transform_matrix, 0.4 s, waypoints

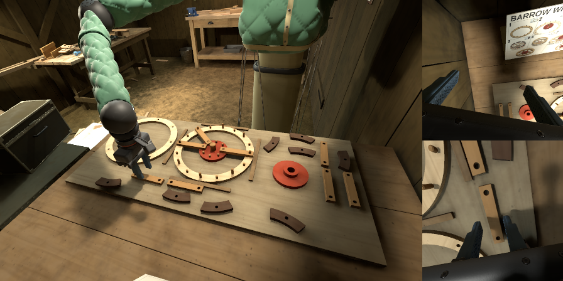R 801 -274 58, 0 0 -100, 100 7 0, 36. L 948 375 431, 20 2 -98, -24 -97 -7, 110. Camera 1092 141 531, -68 -36 -64, -40 91 -9
right matrix: -0.066 0.998 -0.002 0.801 0.998 0.066 0.005 -0.274 0.005 -0.001 -1.000 0.058; gripper: 0.036
left matrix: 0.951 -0.236 0.201 0.948 -0.245 -0.969 0.023 0.375 0.190 -0.071 -0.979 0.431; gripper: 0.110

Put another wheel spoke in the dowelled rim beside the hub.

right matrix: -0.071 0.997 0.000 0.802 0.997 0.071 0.001 -0.273 0.001 0.000 -1.000 0.026
left matrix: 0.951 -0.236 0.202 0.947 -0.245 -0.969 0.023 0.375 0.190 -0.071 -0.979 0.431
